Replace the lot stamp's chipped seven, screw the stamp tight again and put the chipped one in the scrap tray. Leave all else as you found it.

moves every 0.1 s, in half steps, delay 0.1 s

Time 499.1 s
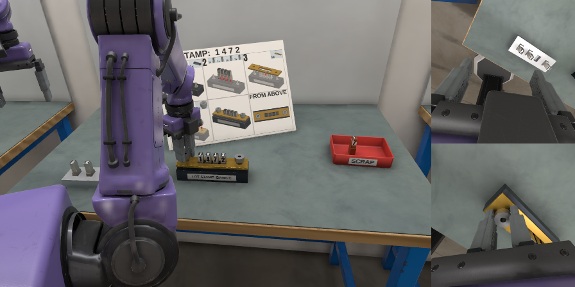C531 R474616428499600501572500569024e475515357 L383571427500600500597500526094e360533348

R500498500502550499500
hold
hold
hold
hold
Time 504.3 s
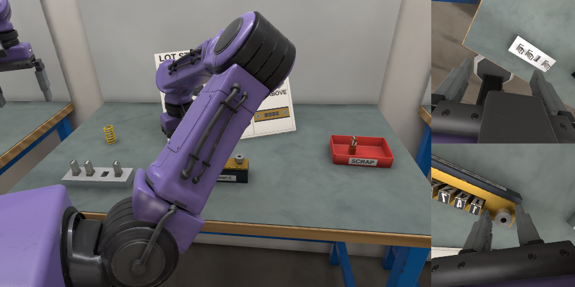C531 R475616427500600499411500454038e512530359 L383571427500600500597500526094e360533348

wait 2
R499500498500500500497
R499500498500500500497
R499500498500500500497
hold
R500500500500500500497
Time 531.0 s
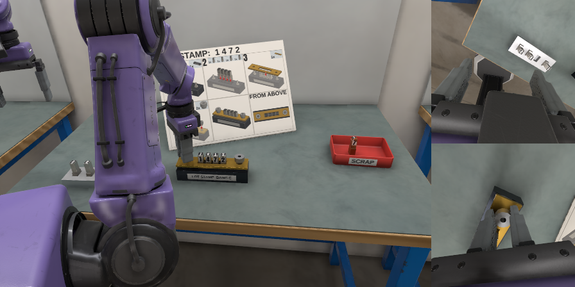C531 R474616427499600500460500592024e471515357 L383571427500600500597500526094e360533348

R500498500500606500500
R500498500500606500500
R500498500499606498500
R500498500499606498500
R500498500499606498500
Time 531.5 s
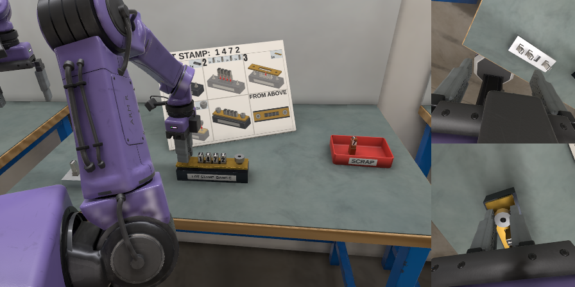C531 R474616427499600500533500594024e460516358 L383571427500600500597500526094e360533348

R499498498500606500500
R499498498500604500500
R499498498500584500500
R499498498500552500500
hold
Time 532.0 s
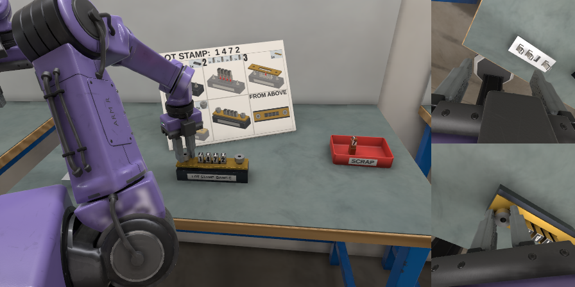C531 R474616428499600501586501552024e451519358 L383571427500600500597500526094e360533348

R499498498499508498500
hold
hold
hold
R499498498500500500515
R499498498500500500513
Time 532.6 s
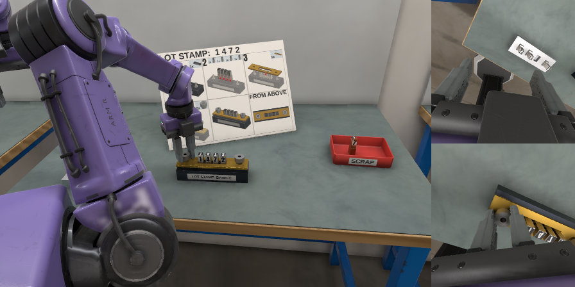C531 R474616428499600500589500546024e449520359 L383571427500600500597500526094e360533348

hold
R500500500
hold
hold
hold
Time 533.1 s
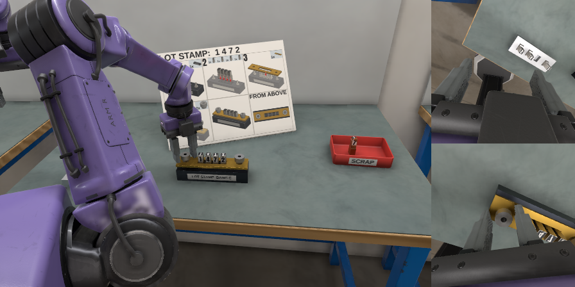C531 R474616428499600501589500546037e449520359 L382571427500600500597500526094e360533348

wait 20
Re517494499
Re546484496
Re573476494
Re590474493
Re597478495
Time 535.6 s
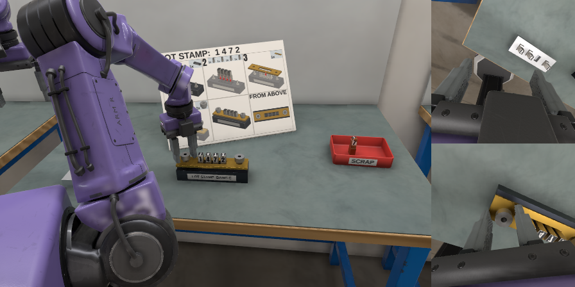C531 R474616428499600500589500546037e455518358 L382571427500600500597500526094e360533348

Re600486496
Re600492496
Re581498498
hold
hold
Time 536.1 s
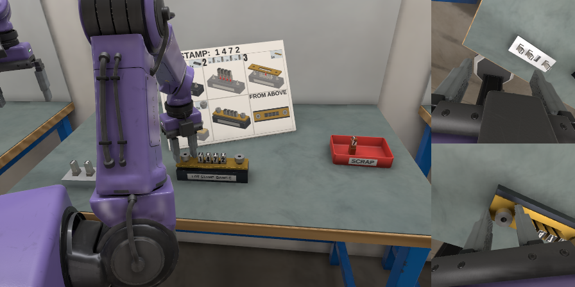C531 R474616428499600500589500546037e474515357 L382571427500600500597500526094e360533348

hold
hold
hold
hold
R500500500500488500500
R500500500500464500500
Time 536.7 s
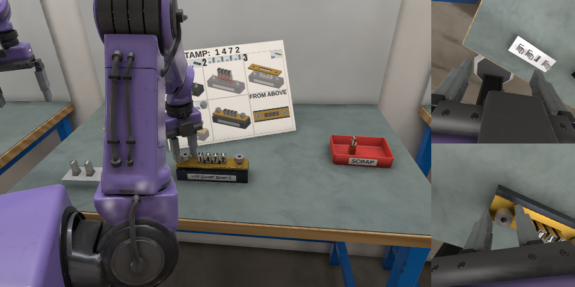C531 R474616428499600500589500546037e477515357 L383571427500600500597500526094e360532348

R500500500500440500500
R502500499500426500500
R502500499500420500500
R502500499500418500500
R500500500500418500500
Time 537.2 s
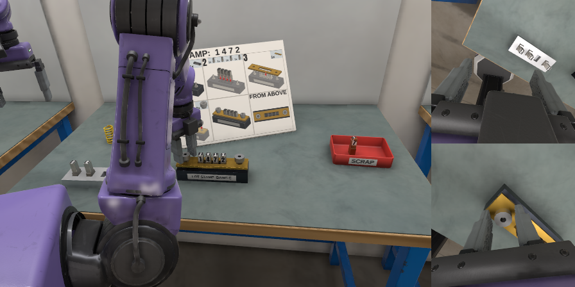C531 R474616427499600500566500575037e482515357 L383571427500600500597500526094e360532348

R500498500500418500500
R500498500500418500500
R500500500500418500500
R500500500500418500500
R500500500500418500500
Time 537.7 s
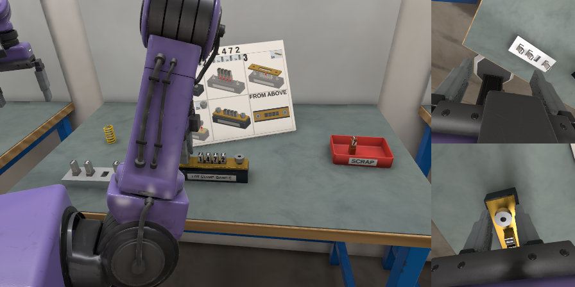C531 R475616427499600500513500599037e491517357 L383571427500600500597500526094e360532348

R500500500500418500500
R500500500500418500500
R499500498500418500500
R499500498500418500500
R499500498500418500500
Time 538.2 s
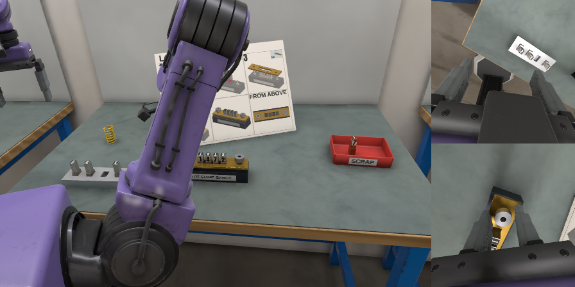C531 R475616427500600500457500590037e499521358 L383571427500600500597500526094e360532348

R500500500500418500500
R500500500500418500500
R500500500500418500500
R500500500500418500500
R500500500500418500500
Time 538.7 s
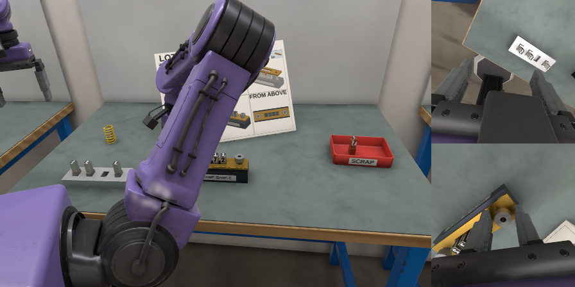C531 R475616427500600500414500551037e506525358 L383571427500600500597500526094e360532348

R500500500500418500500
R500500500500418500500
R500500500500418500500
R500500500500418500500
R500498500500418500500
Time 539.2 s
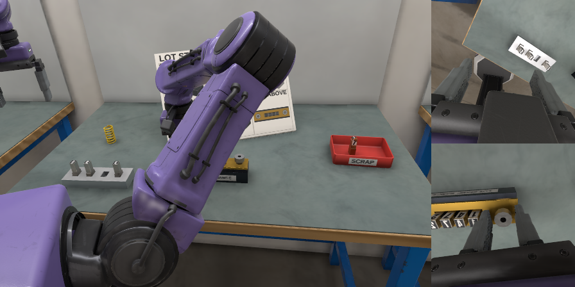C531 R475616427500600499400500496037e513531359 L383571427500600500597500526094e360532348

R500498500500430500500
R500500500502454499500
hold
R500500500500492500500
hold
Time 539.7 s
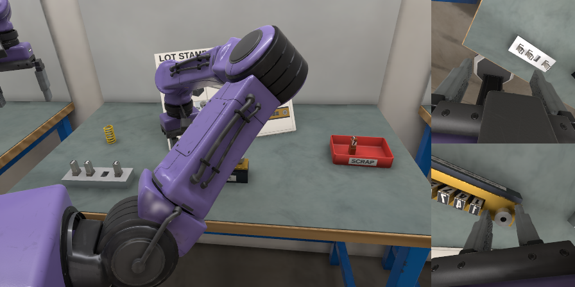C531 R475616427501600500411501455037e517535360 L383571427500600500597500526094e360532348

hold
hold
hold
R499500498500500500497
hold
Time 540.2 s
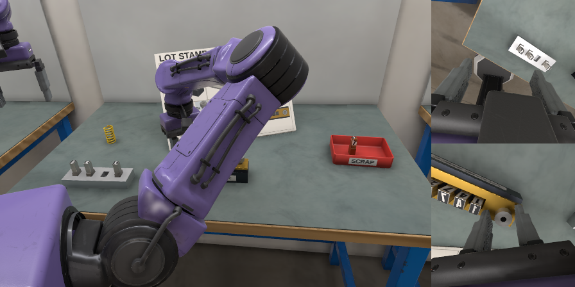C531 R475616427500600500411500454036e517535360 L383571427500600500597500526094e360532348

R499500498500500500497
hold
R500500500500500500497
hold
R500500500500500500497
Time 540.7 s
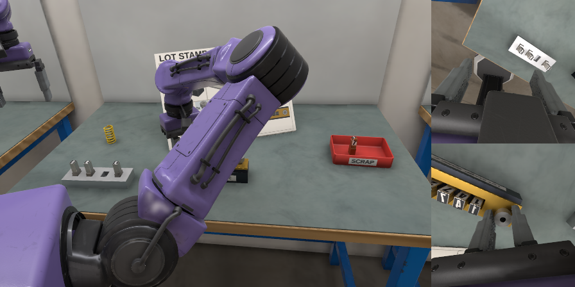C531 R475616427500600500411500454028e517535360 L383571427500600500597500526094e360532348

hold
R500500500500500500497
hold
R500500500500500500497
hold
R500500500500500500497
R500500500500500500497
R500500500500500500497
R500500500500500500497
R500500500500500500497
R500500500500500500497
R500500500500500500497
R500500500500500500497
R500500500500500500497
R500500500500500500497
R500500500500500500497
R500500500500500500497
R500500500500500500497
R500500500500500500497
R500500500500500500497
R500500500500500500497
R500500500500500500497
R500500500500500500497
R500500500500500500497
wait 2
R500500500500516500497
R500500500500546500497
R500500500500578500497
